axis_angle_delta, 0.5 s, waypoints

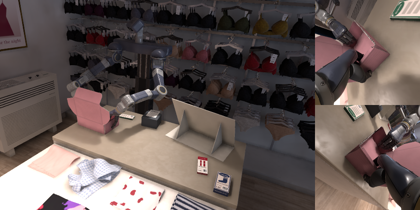R 621 -102 29, 28 0 -96, -11 99 -3, 4, tips 15 39 122, 18 58 125, 5 58 123, -13 55 122, -27 57 109. L 622 134 30, 28 -1 -96, 13 99 3, 13, tips 15 -36 122, 21 -65 125, 4 -64 124, -13 -62 122, -28 -64 109. Base. Camera 1716 939 820, -84 -36 -41, -42 90 7

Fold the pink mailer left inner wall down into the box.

right position: 0.2 0.0 -0.6; rotation: -0.35 0.82 -0.45 0.2; gripper: 0.0; thumb: 0.3 2.0 -0.8; index: 0.2 -1.8 -0.8; middle: 0.0 -0.2 -0.1; ring: 0.0 0.0 0.0; little: 0.0 0.0 0.0
left position: 0.0 0.0 0.0; rotation: 0.96 0.04 -0.29 0.2; gripper: 0.0; thumb: 0.2 -2.4 -0.9; index: 0.0 1.6 -0.4; middle: 0.0 0.7 -0.1; ring: 0.0 0.3 0.0; little: 0.0 0.3 0.0
base: 0.0 0.0 0.0
